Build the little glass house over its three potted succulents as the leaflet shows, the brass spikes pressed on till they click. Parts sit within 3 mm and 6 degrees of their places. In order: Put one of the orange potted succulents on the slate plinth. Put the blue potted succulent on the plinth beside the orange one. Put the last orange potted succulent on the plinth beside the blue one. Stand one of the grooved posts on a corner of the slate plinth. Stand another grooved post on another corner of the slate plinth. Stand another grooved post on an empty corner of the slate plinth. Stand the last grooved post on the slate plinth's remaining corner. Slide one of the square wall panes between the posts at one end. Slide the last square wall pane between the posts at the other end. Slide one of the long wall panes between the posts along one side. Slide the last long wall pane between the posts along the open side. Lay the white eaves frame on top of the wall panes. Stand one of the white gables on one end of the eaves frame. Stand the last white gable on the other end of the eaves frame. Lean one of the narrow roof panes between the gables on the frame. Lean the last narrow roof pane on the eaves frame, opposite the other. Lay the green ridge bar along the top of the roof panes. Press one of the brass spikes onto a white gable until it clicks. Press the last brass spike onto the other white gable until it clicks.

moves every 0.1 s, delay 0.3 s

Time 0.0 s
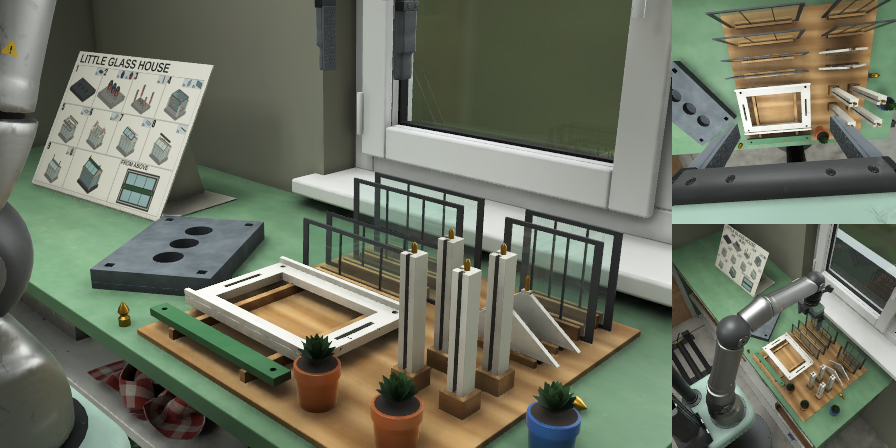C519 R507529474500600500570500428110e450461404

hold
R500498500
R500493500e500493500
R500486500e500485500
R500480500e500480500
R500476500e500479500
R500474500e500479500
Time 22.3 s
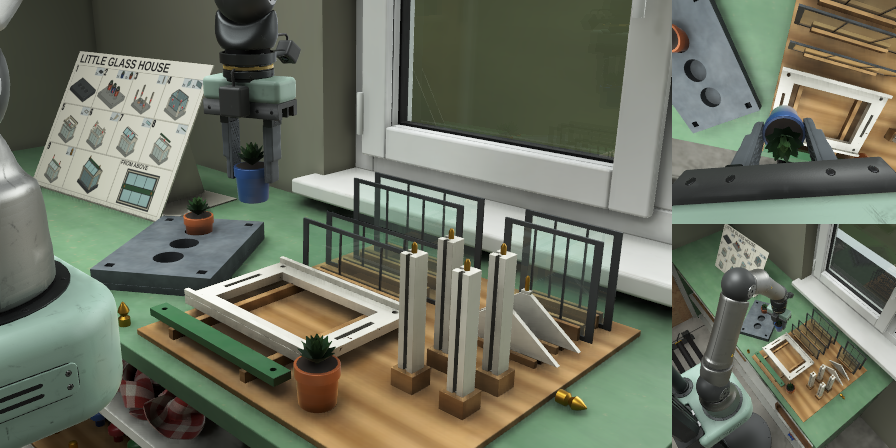C519 R470565491500600500590500456046e451439431

R461510544
R465514540
R470519534
R480530523
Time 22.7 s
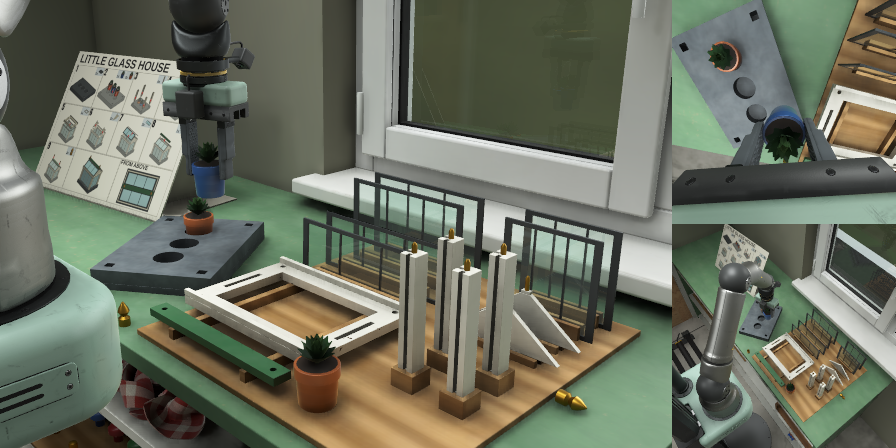C519 R452569511500600500590500456046e444447444

R489539512
R497537504
R500528501
R500514499
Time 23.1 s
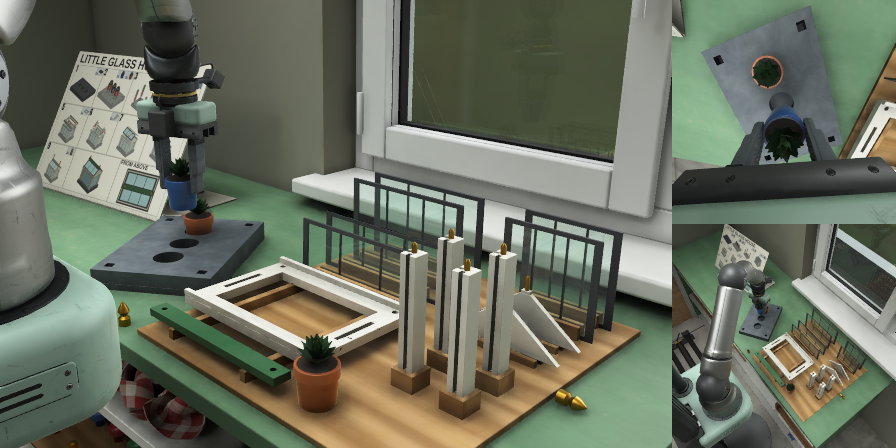C519 R441580524500600500590500456046e438458456

R500504499
hold
hold
R500500500
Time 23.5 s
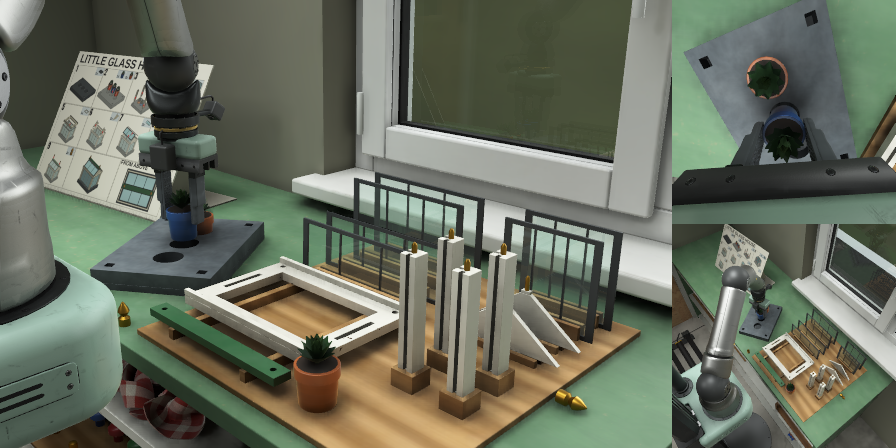C519 R440590524500600501590501456046e438466462

R500502500
R500504500500501500500
R500506500
R500506500
R500505500
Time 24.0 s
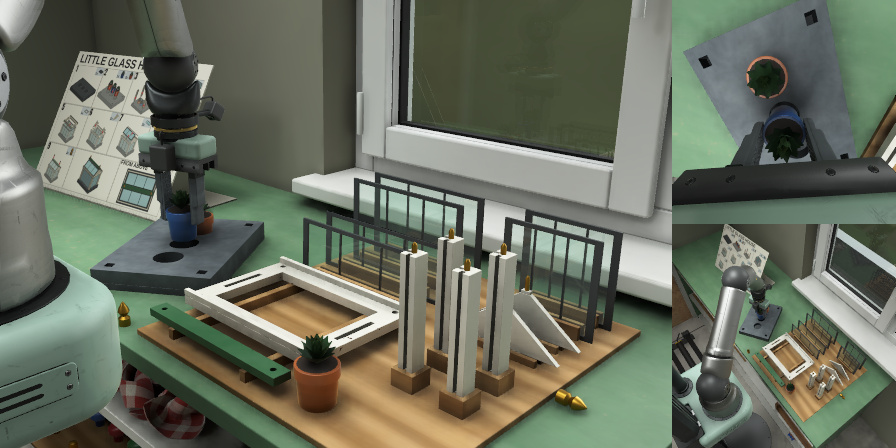C519 R440591524500600501590501456046e438466462

R500505500
R500505500
R500505500
R500505500
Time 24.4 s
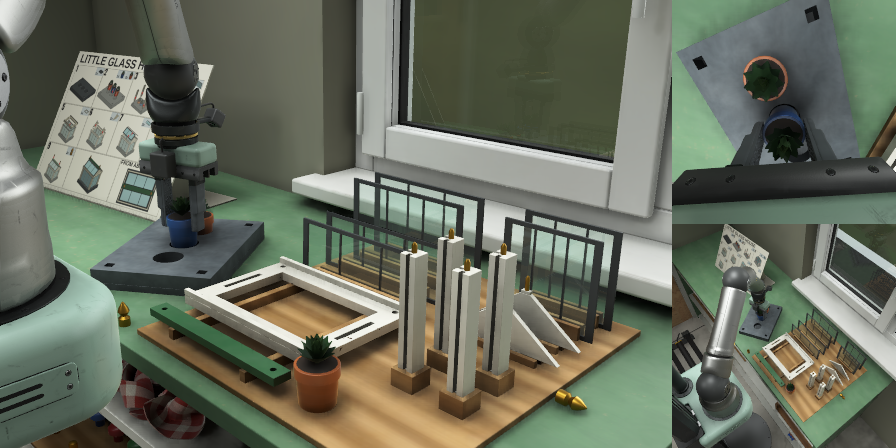C519 R440593524500600501589501455046e438468463

R500505500
R500505500
R501505500
R501504501
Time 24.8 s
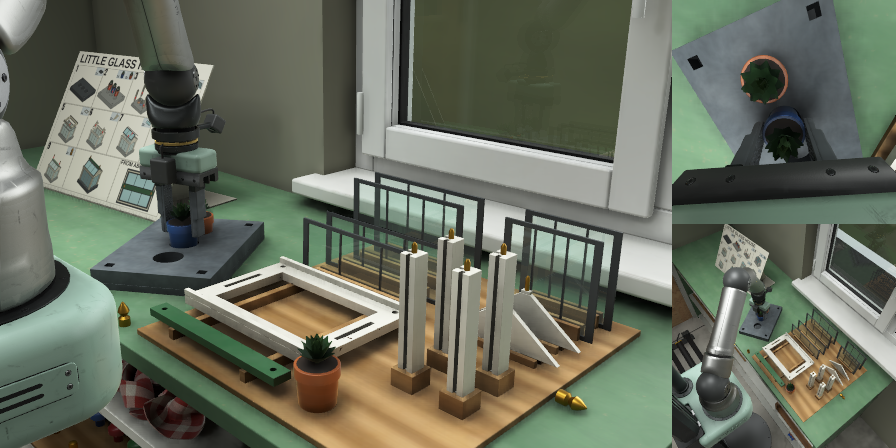C519 R440596524500600501589500455046e438469464

hold
R500501500
hold
R500501500500500500518
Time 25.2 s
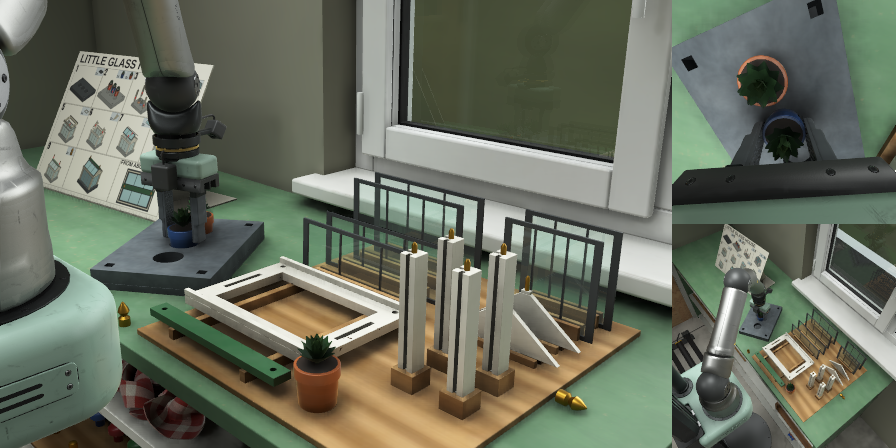C519 R440598524500600501589500455046e438471465

hold
hold
hold
hold
hold
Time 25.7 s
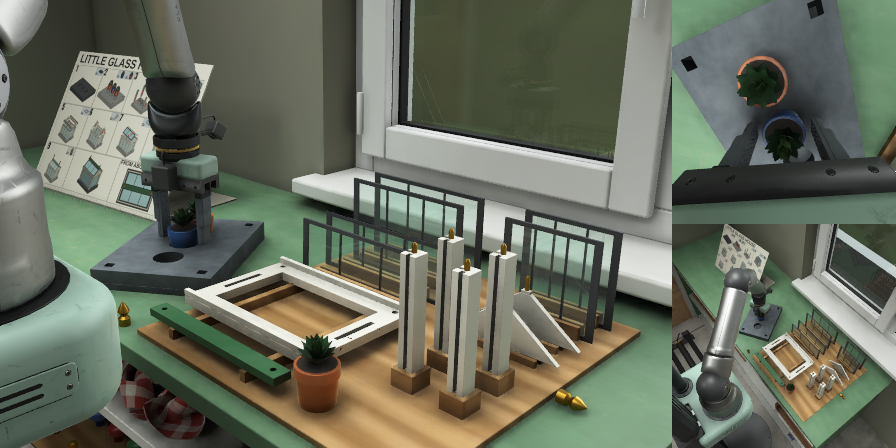C519 R440598524500600501589501455064e438471465

R500488500
R500476500
R501467499
R502465495500499500500
R507469484500496500500
R514477472500493500504
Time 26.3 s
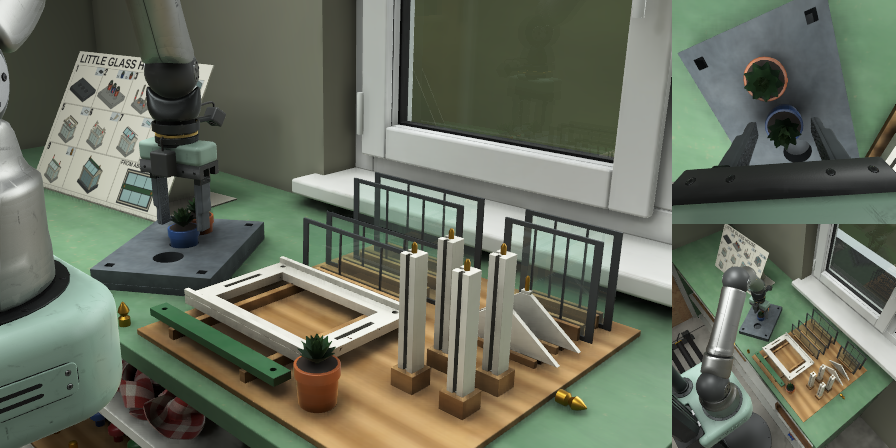C519 R440593524500600501589501455064e438467463

R520488462499491500500
R524497455499489500500
R526501450500487500500
R527501447500487500500
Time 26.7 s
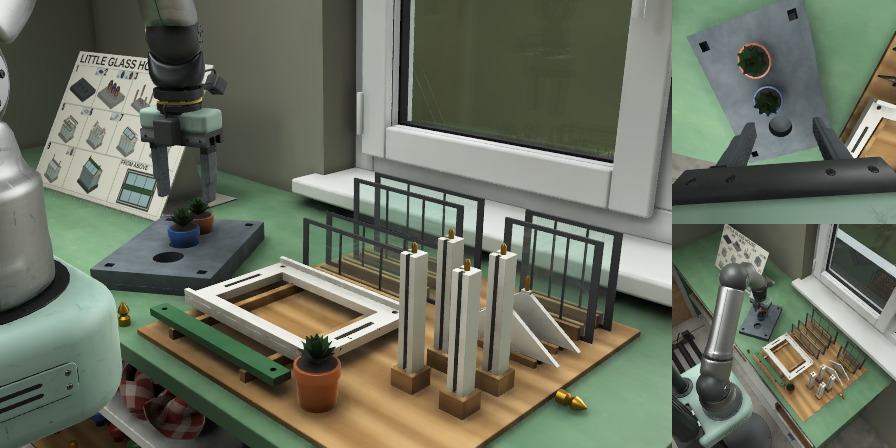C519 R445579515500600501592501462068e440456454

R528501447499487500500
R528501447499487500500
R528501447499487500500
R528501447500487500500
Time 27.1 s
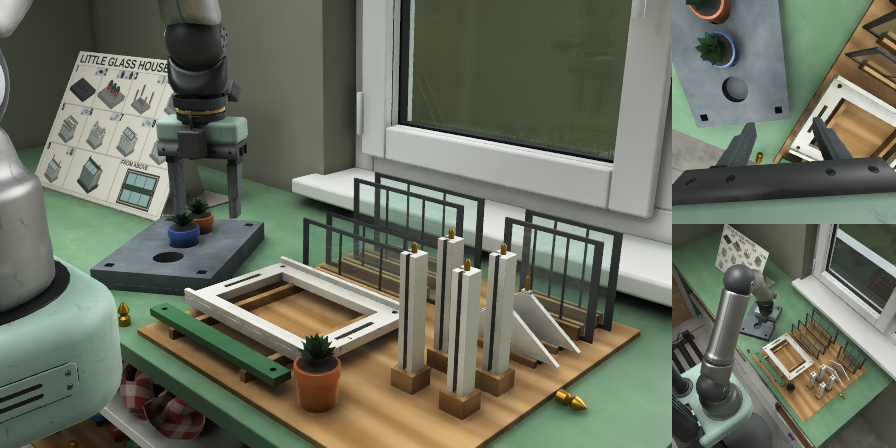C519 R457579493500600501598500480068e448447443

R527501447500488500500
R527501446499488500505
R527501447499487500500
R527501447500487500500
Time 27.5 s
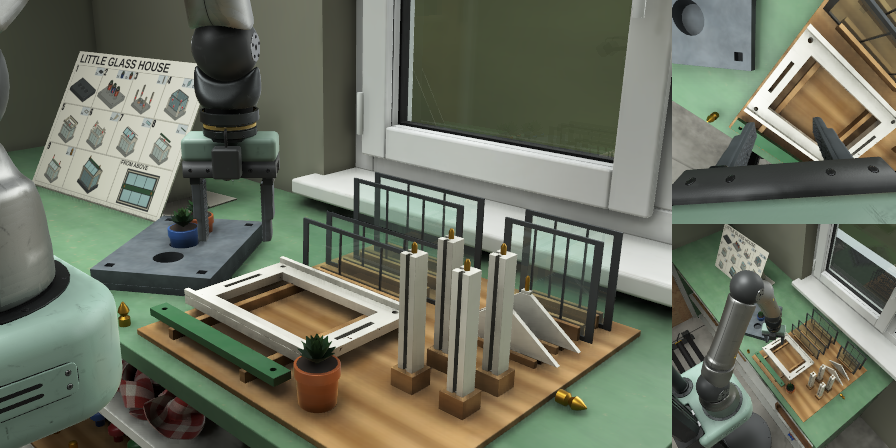C519 R468579472500600501600500498068e457441431

R526501446500487500500
R525501448499488500500
R522501456499490500500
R518501464500491500500
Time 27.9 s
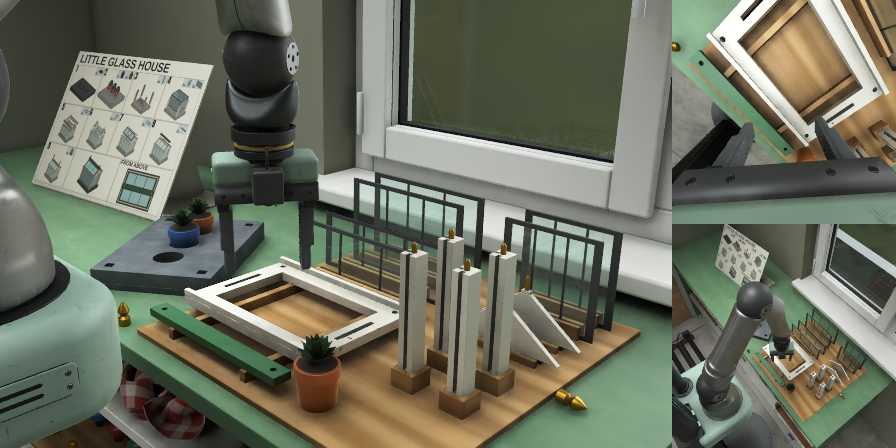C519 R481580445499600501598501520073e466438417

R515502471500493500503
R512504476499494499500
R509508481499496499497
R507510487500497500500
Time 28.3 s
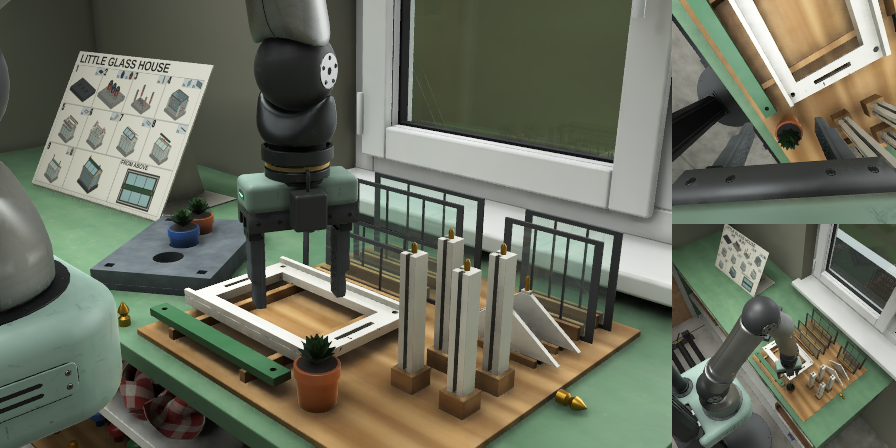C519 R490580429499600501594501534073e473437403

R505507493
R501502498
hold
hold
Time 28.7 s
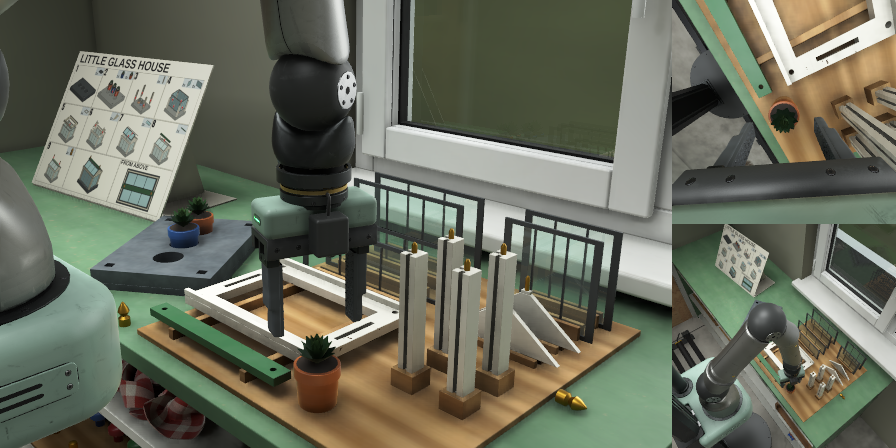C519 R495584419499600500591501541072e477438400

hold
hold
R501510500
R501521499
R500527500
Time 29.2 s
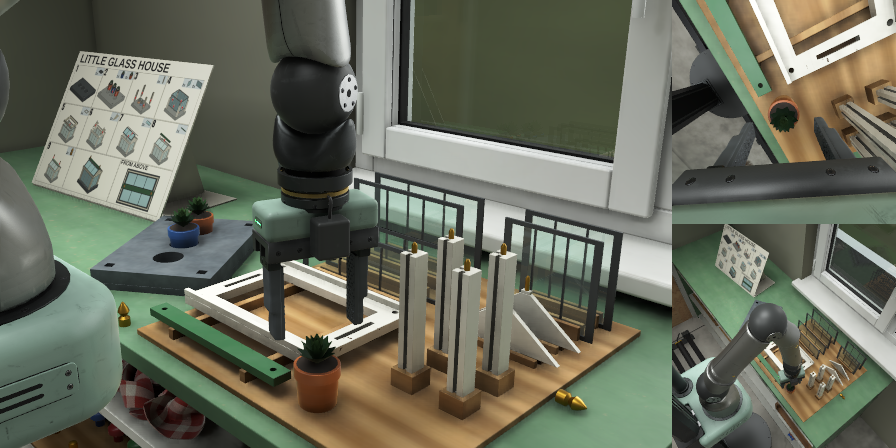C519 R494584419499600500591500541072e478439400

R499527500
R500521500
R500513500
R500506500
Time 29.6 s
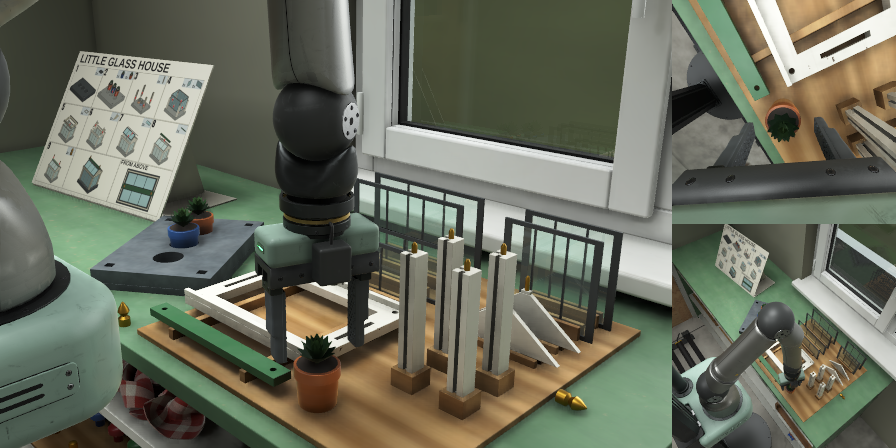C519 R495590419499600500591501541072e483444407

R500502500
hold
R500500500500500500460
R500500500500500500460
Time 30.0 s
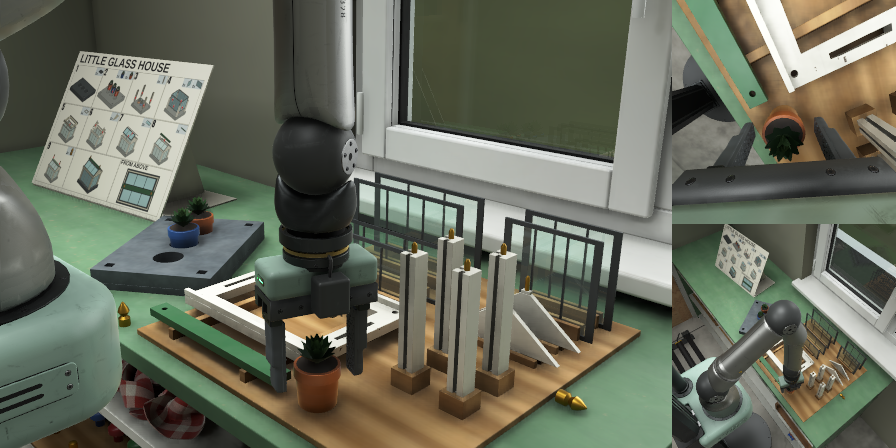C519 R495598419499600500591501541072e487450414

R500500500500500500460
R500500500499500500490
R500500500500500500490
R500500500500500500490
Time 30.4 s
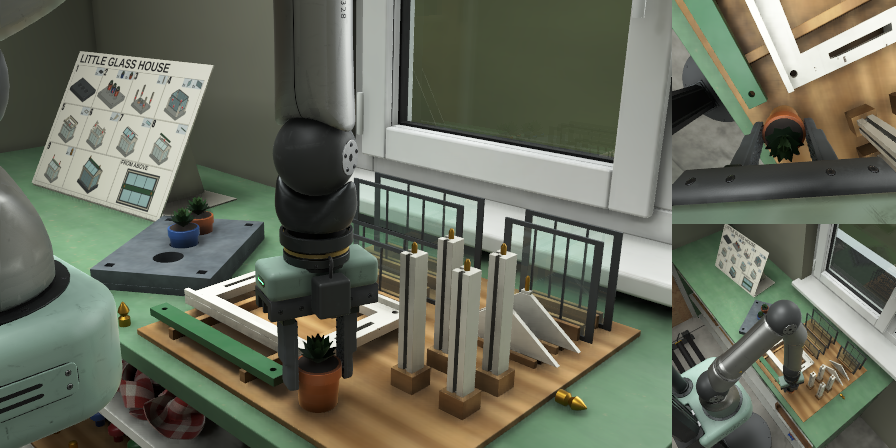C519 R495598419499600500591500541047e486450414

hold
hold
hold
hold
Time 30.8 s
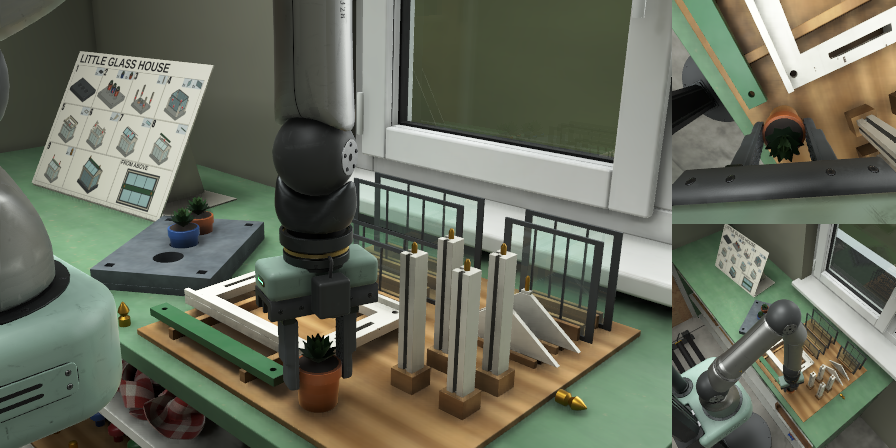C519 R495598419500600500591500541046e486450414

R499489501
R497477503
R491471513500501500500
R485472525500503500500
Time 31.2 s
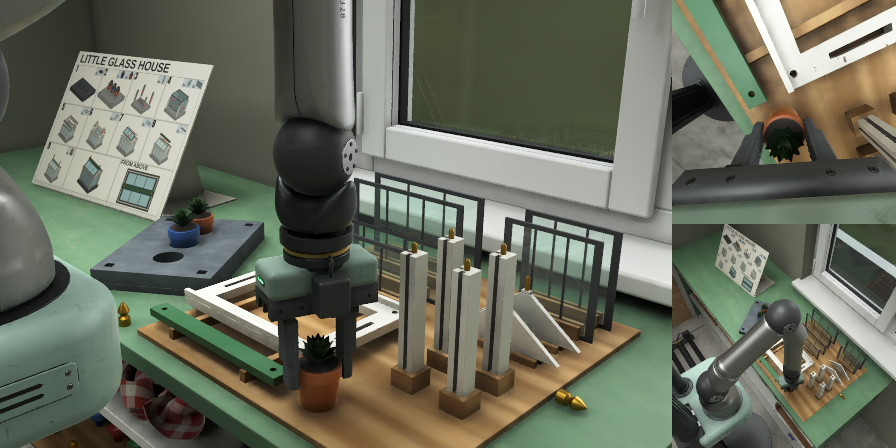C519 R495598419500600500591501541046e486450415

R478480535500504500500
R473488542500505500500
R471492547500505501500
R470492549500505501500
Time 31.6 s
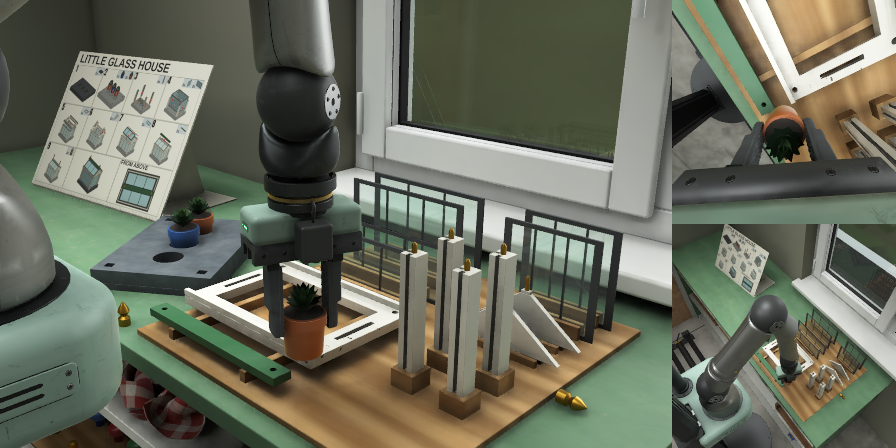C519 R490586427500600500593500538046e477441409

R470492549501506500500
R470492550501506500500
R469492549500506500500
R469493548500505500500
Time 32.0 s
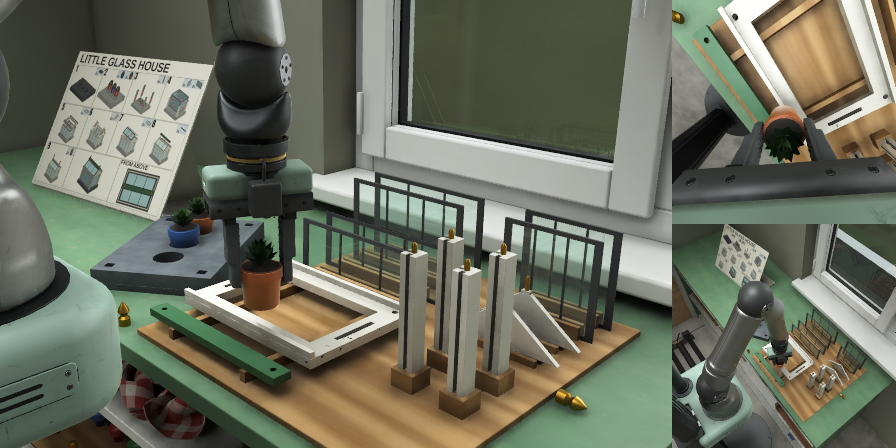C519 R478582445499600499595501531046e466438418

R469492549501505500500
R469492549501506500500
R469492549500506501500
R469492549500505501500
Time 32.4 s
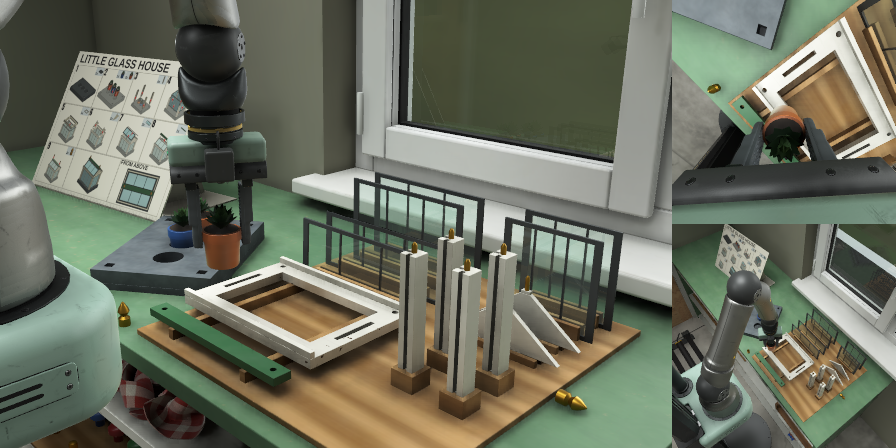C519 R464579467500600500597500523046e456439428

R471492548501505500500
R472495546501505500500
R475502540500505500500
R479510533500504500500
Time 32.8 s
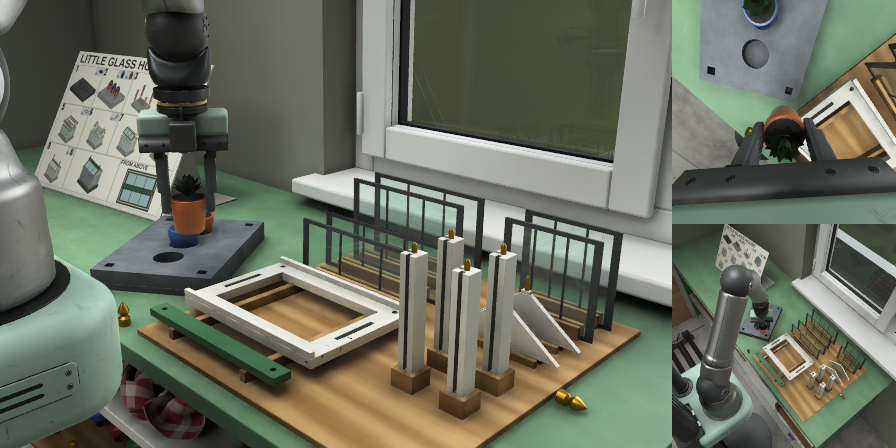C519 R449575491499600500599501513046e448443437

R486523522
R493533511501501500500
R498533504
R500525501
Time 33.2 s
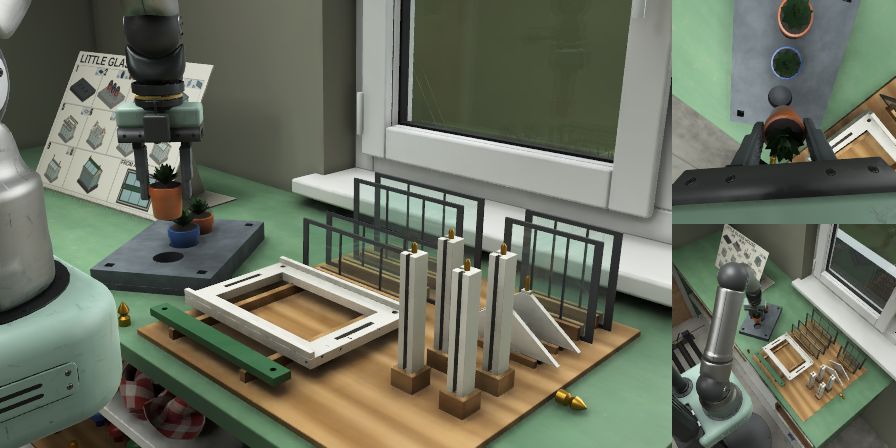C519 R438577508499600500600501507046e442449447

R500513499
hold
hold
hold
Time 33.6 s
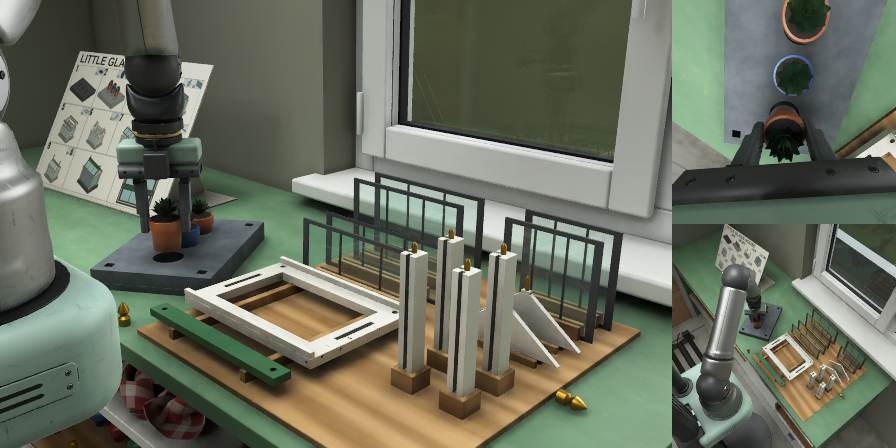C519 R437590509499600500600501506046e441458456

hold
R500502500
R501505500
R501506500
R500506500
R499505500
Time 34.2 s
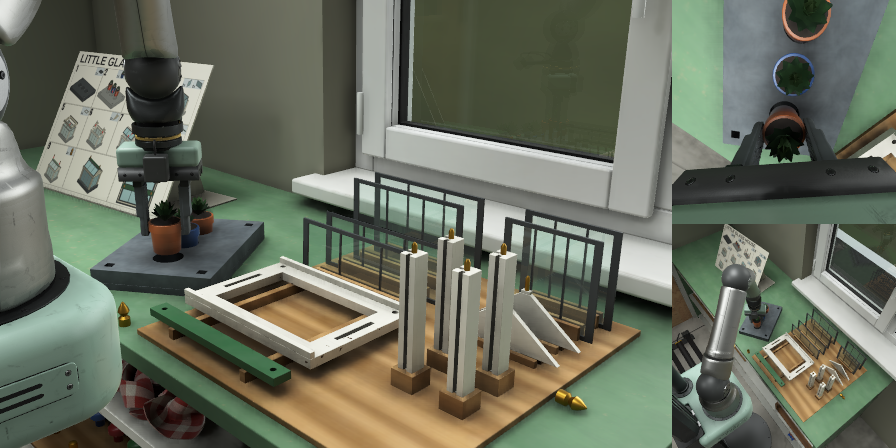C519 R437591509499600500600501506046e441459456

R500505500
R500506500
R500506500
R500505500
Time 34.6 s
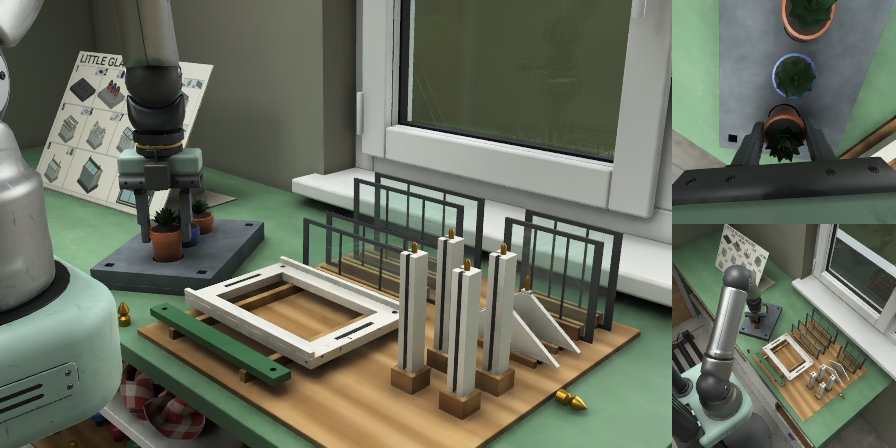C519 R437593509499600501600501506046e441460458

R500505500
R500505500
R500505500
R500504500
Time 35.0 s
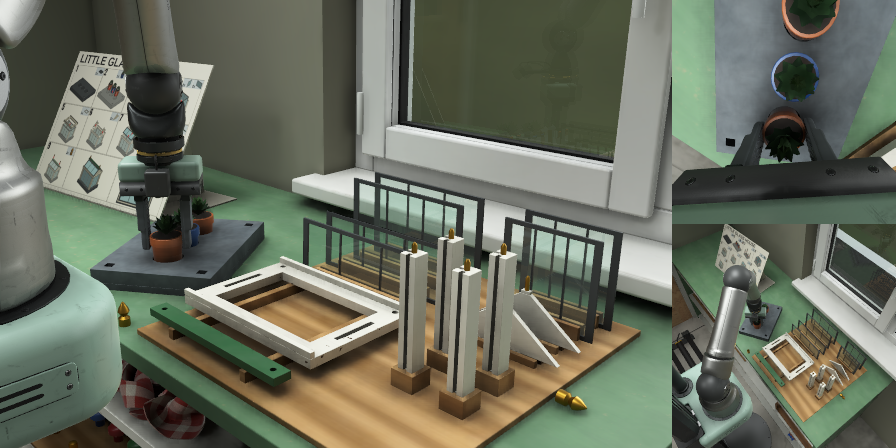C519 R437596509499600500600501506046e441462459

hold
R500500500
hold
hold
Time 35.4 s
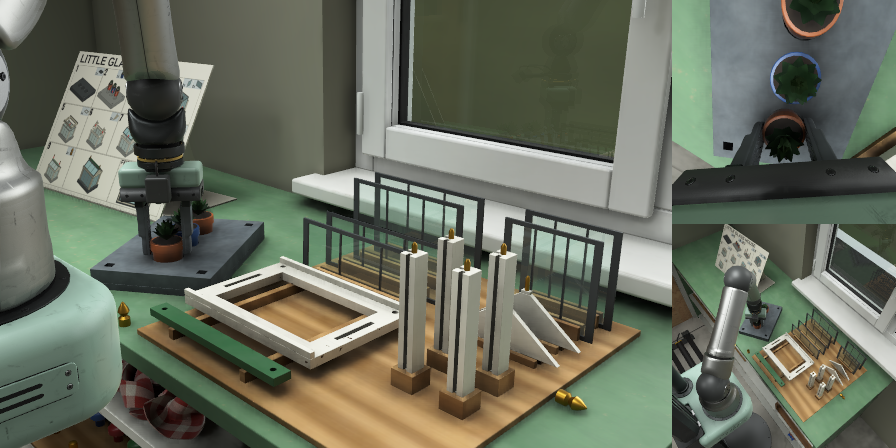C519 R437598509500600500600500506046e441463460

hold
hold
hold
R500500500500500500518
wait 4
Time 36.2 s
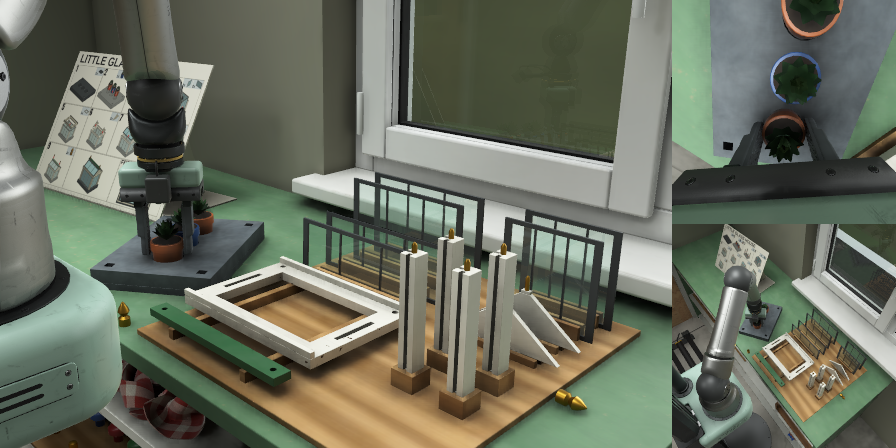C519 R437598509500600500600500506064e441463460

hold
R500489500
R500476500
R501467499
R504464496500501500503
R512465488500504500500
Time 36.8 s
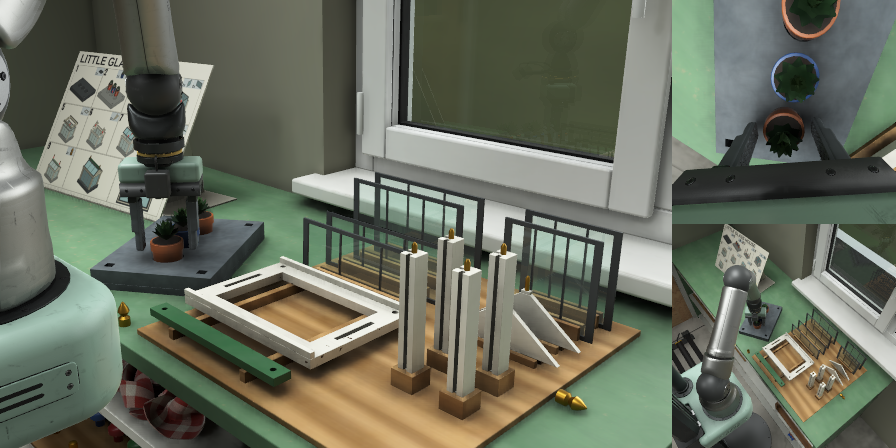C519 R437594509500600501600500506064e441462459

R521470478500507500493
R530479470500509500500
R536487464499511500492
R540489460499512500500
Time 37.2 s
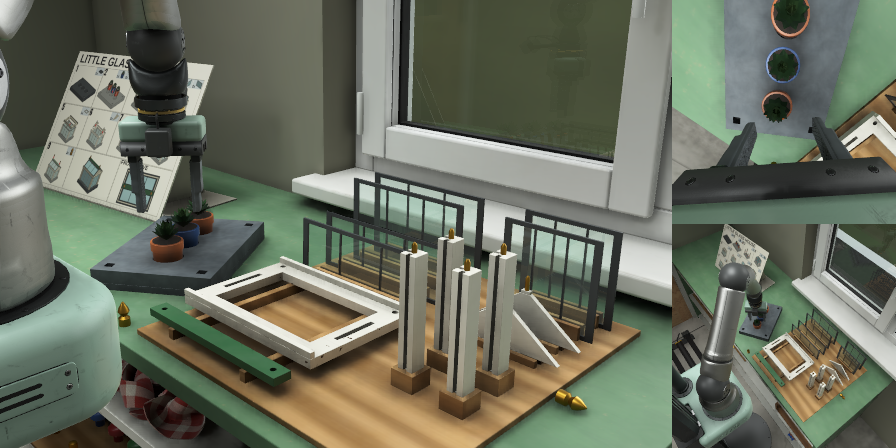C519 R440581507500600501600500503067e442452450

R541489459500512500500
R541490458500512500500
R541491458499512500495
R541490458499513500500
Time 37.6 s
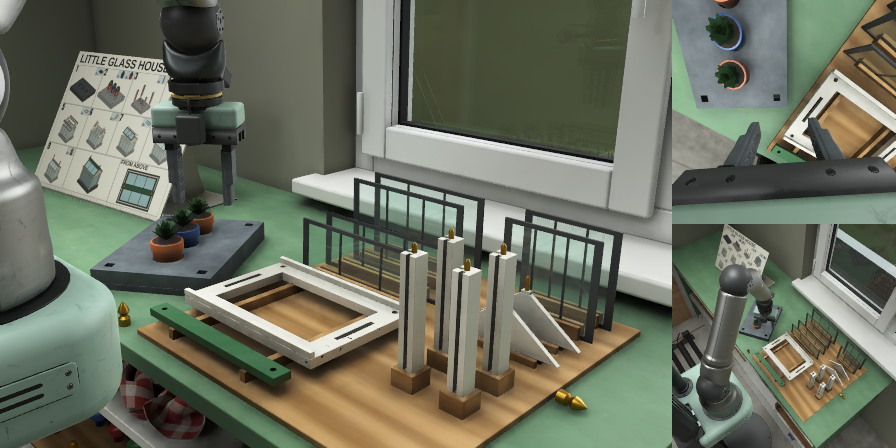C519 R457573489500600501599500485057e447443438

R541490459500513500500
R541490459500512500500
R540491459499512500495
R541491460499512500500
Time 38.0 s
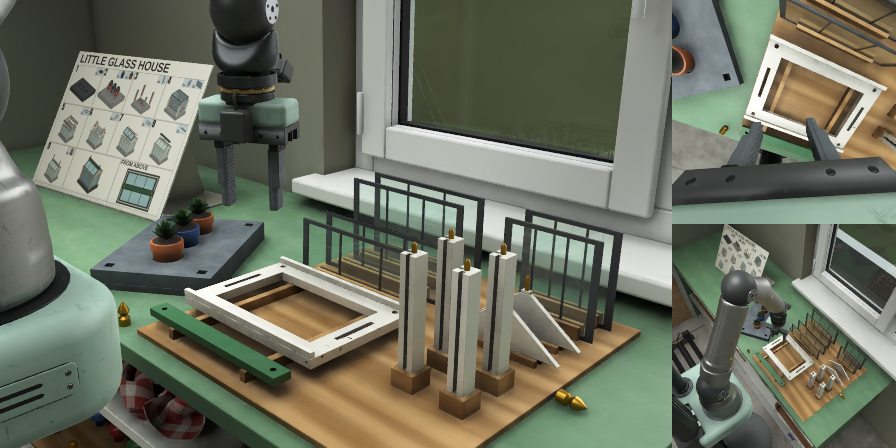C519 R476568471500600501594500466052e453436425

R540491460500512500500
R537490463500512500500
R534491465499511500497
R534494467499510500500
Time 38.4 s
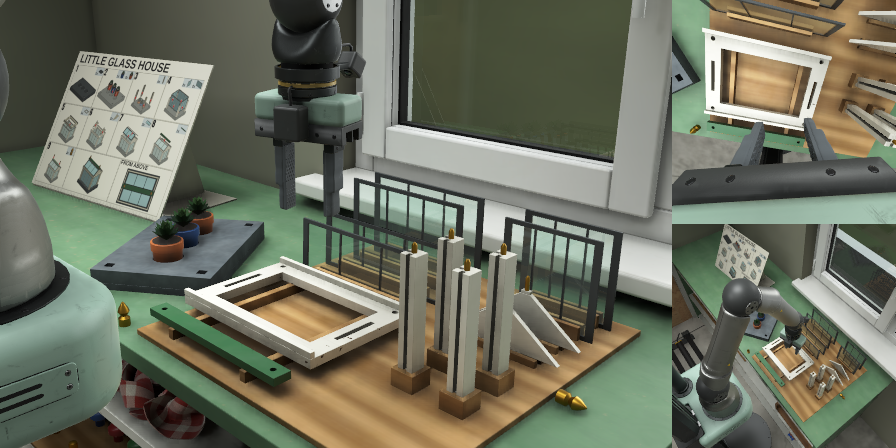C519 R494564453500600501586501449047e458433414

R534496467500510500500
R528499472500508500500
R521502478499506500500
R515505485500504499500
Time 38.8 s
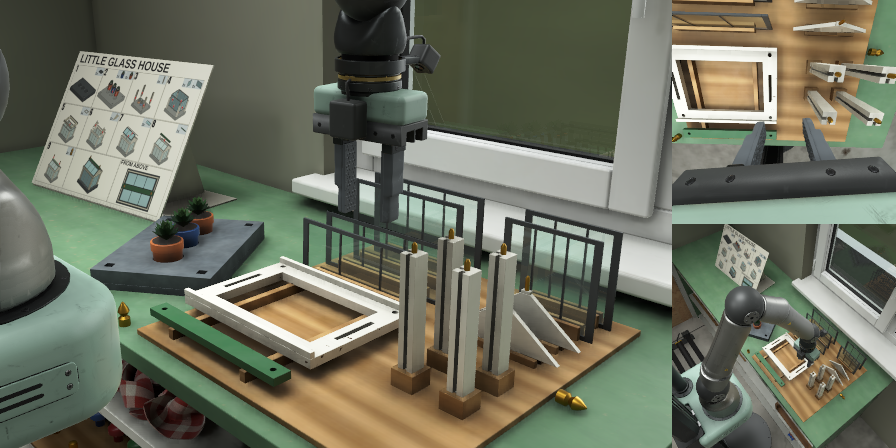C519 R508561439499600500578501437044e462432407

R510507490500503499500
R504505495
hold
R500500500500500500500
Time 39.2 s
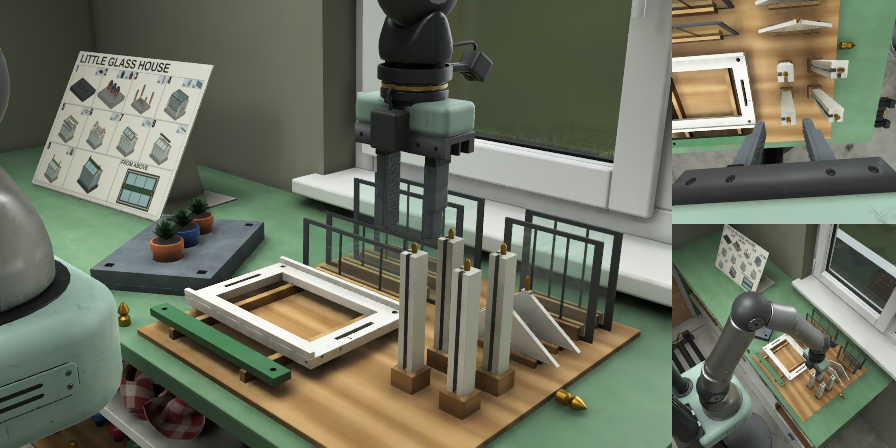C519 R518562429500600501571501429044e466433404

hold
R500502500
R500511500
R501522501
R501530501500501500500
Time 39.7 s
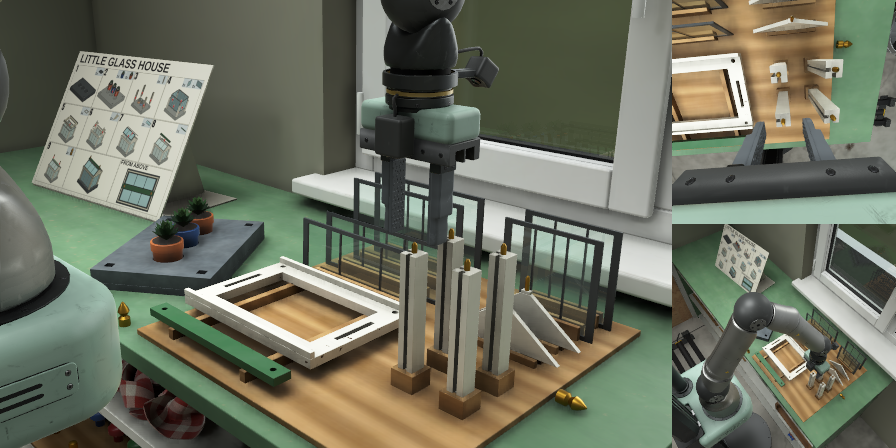C519 R519563428500600500570500429044e468434404

R500531500
R499525500
R500517500
R500508500
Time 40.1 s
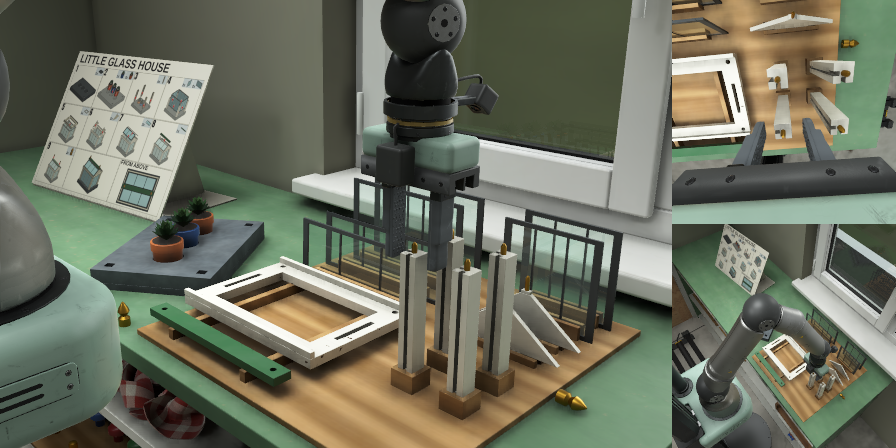C519 R519570428500600500570500428044e474438407

hold
hold
R500500500500500500460
R500500500500500500460
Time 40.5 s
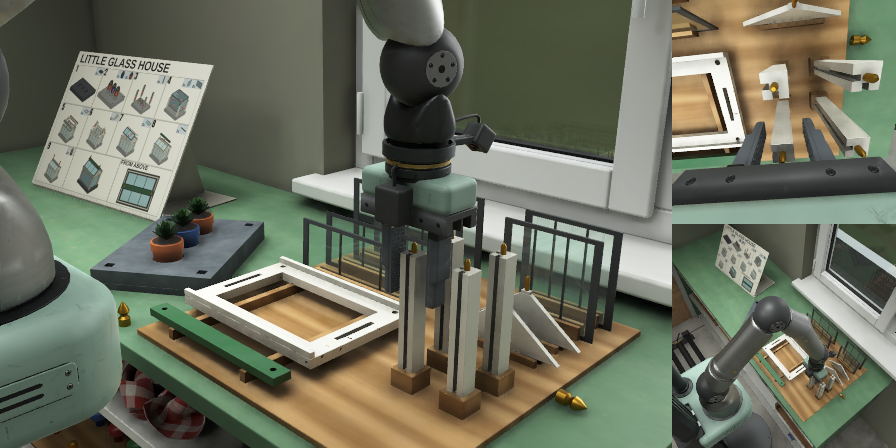C519 R519579428500600500569500428044e479442410

R500500500500500500468
hold
hold
hold
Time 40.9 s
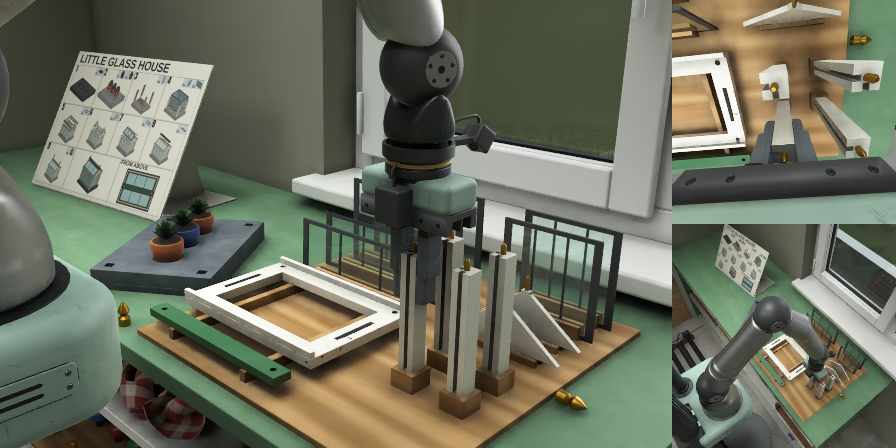C519 R519580428500600500569500428020e479442410

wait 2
R500488500
R499475501
R496468507500499500500
R493468516500497500500
R487478529500496500500
R481490540500494501500
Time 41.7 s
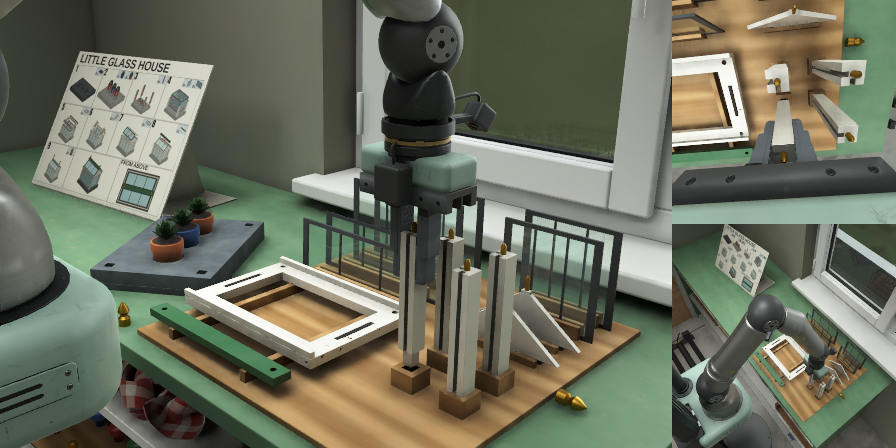C519 R519572429500600501569500428020e475439408

R478498549500493501500
R475501553500492500500
R473502555500492500500
R474502556500492500500
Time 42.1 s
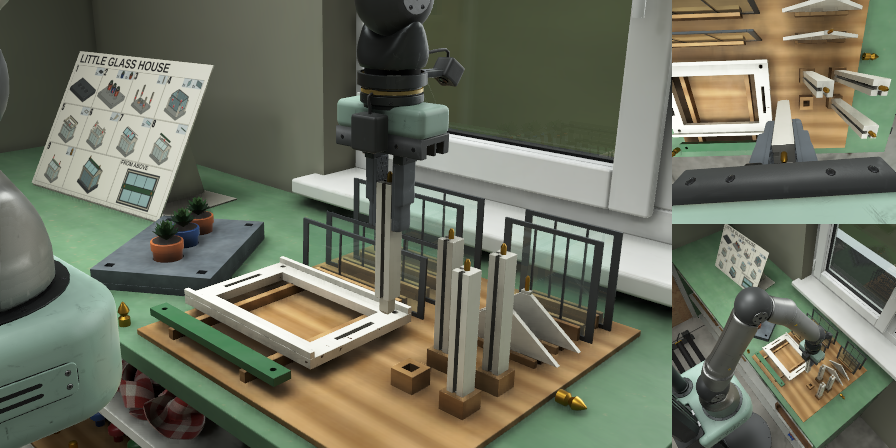C519 R513564440500600501574501433020e467435409

R474502556500492500500
R474501556501492500500
R474502555501492500500
R474502555500492500500
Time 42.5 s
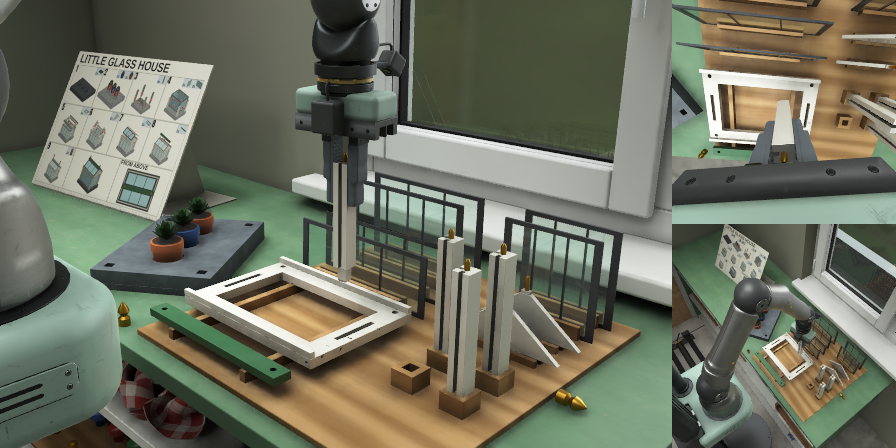C519 R502565464499600500581500442020e463438421

R474502555500492500500
R474502556501492500500
R474502556501492500500
R474502556500492500500
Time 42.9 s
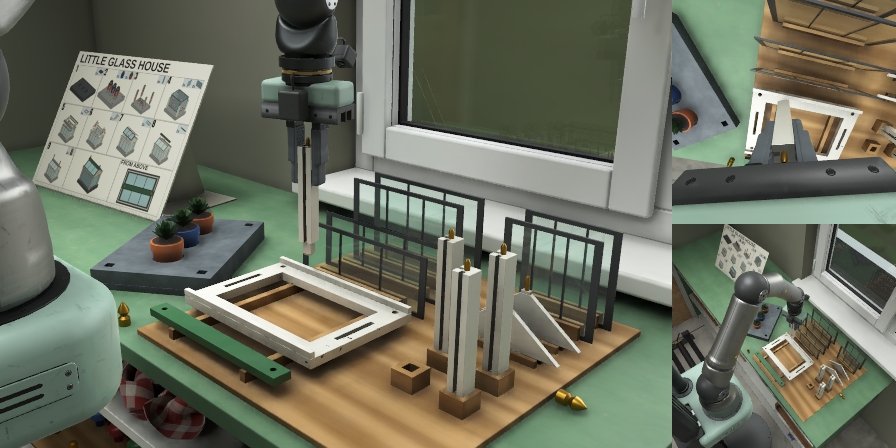C519 R489566492499600500589500454020e460444433

R474502556500492500500
R474502555501492500500
R477501550501492500500
R480501543501493500500
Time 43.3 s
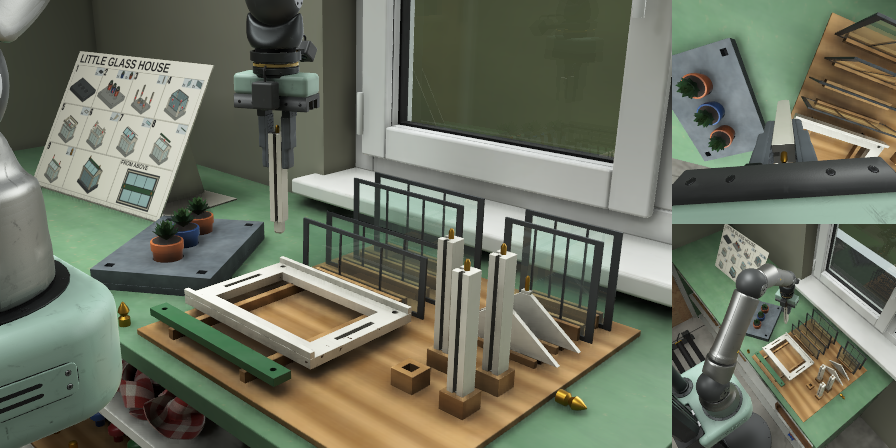C519 R477567517499600499594500465020e456453446

R484503535501495500500
R487505529500496499500
R490509521500497500500
R493512514501498500500
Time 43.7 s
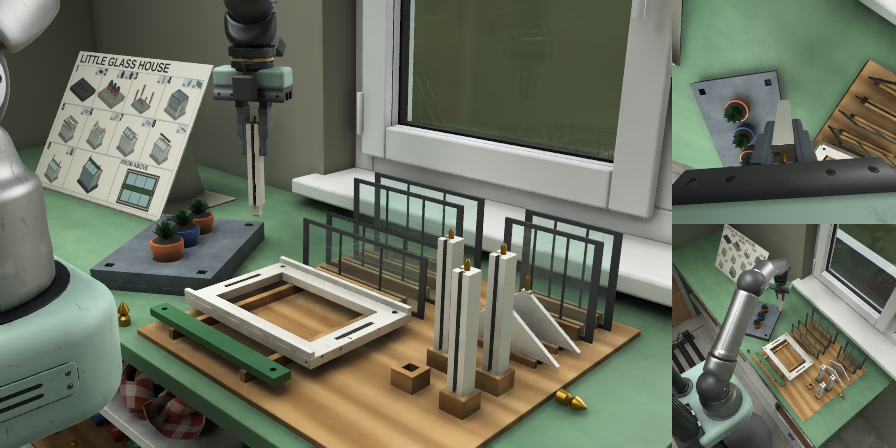C519 R468567536499600500597501475020e452465458

R497508507
R499503502
R500500500
hold
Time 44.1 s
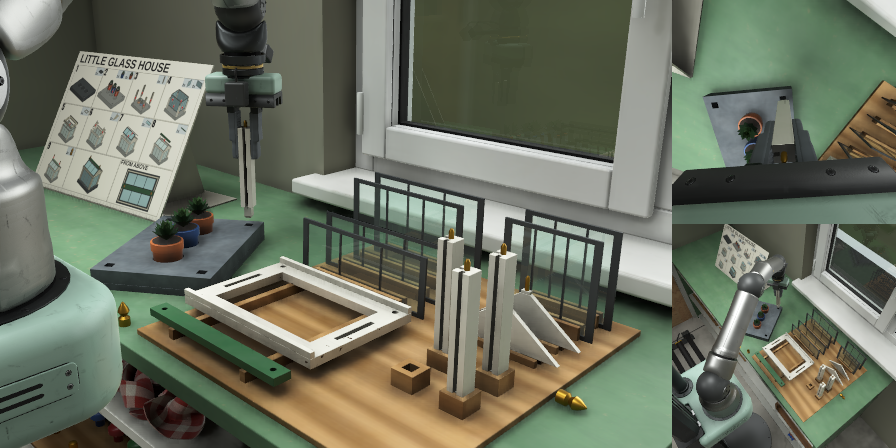C519 R463572546500600500598500480020e450474464

hold
R500502500
R500505500
R500506500
R500506500
R500506500
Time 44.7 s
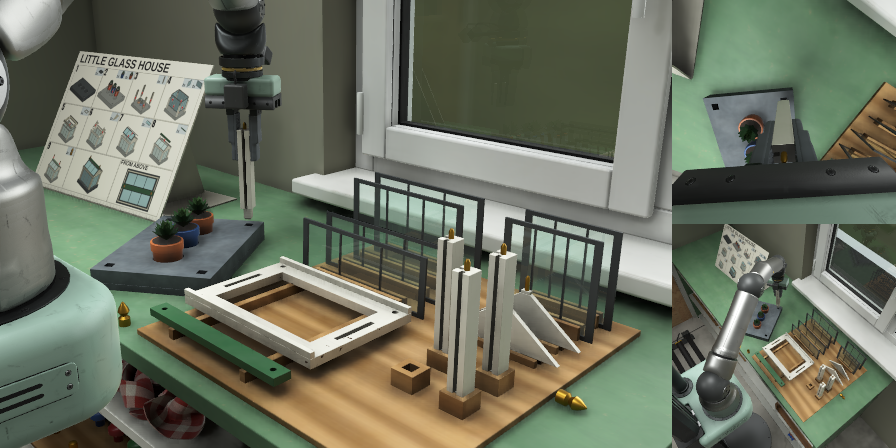C519 R463572546500600500598500480020e450475465

R500506500
R500505500
R500505500
R500505500
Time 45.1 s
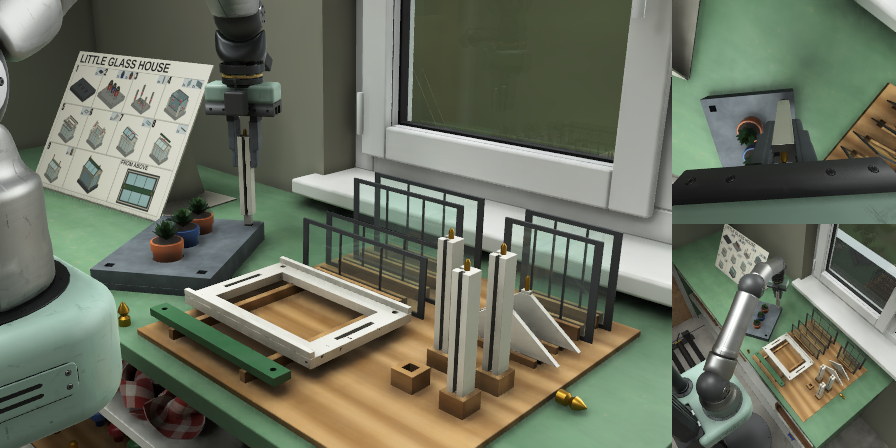C519 R463575546500600500598500480020e450477466

R500506500
R500506500
R500505500
R500504500
